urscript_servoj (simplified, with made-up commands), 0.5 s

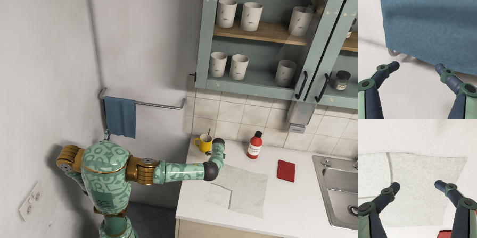R joints 67 77 -77 75 82 -73 3, 367 -478 104, 7 -9 -99, 100 -6 7, 39, tips 0 -25 96, 0 25 97. L joints 8 -8 14 79 -26 35 20, 481 189 124, 89 3 45, 45 -1 -89, 40, tips 0 26 96, 0 -25 97. Torso joints 510. Camera -732 -383 1307, 77 9 -64, 16 -99 5
right: servoj([1.1609, 1.3362, -1.3504, 1.3032, 1.4388, -1.2734, 0.0481])
right: rq_move(136)
right: set_thumb([0.000, -0.025, 0.096])
right: set_index([0.000, 0.025, 0.097])
left: servoj([0.1413, -0.1366, 0.2471, 1.3780, -0.4507, 0.6101, 0.3443])
left: rq_move(132)
left: set_thumb([0.000, 0.026, 0.096])
left: set_index([0.000, -0.025, 0.097])
set_torso([0.510])

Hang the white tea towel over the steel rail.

right: servoj([1.0452, 1.3248, -1.3683, 1.1827, 1.5735, -1.2101, 0.0209])
right: rq_move(133)
right: set_thumb([0.000, -0.025, 0.097])
right: set_index([0.000, 0.026, 0.097])
left: servoj([0.1418, -0.1362, 0.2475, 1.3765, -0.4503, 0.6109, 0.3442])
left: rq_move(131)
left: set_index([0.000, -0.026, 0.097])
